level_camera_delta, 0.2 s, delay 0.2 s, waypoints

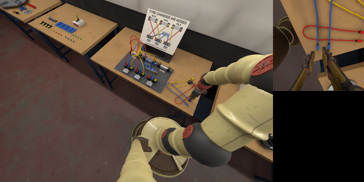R 467 739 266, 13 99 -9, 74 -3 67, 25. Base. Camera 856, 0 91 42, 100 0 0

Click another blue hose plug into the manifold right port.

R502516498496500500500 B500500500
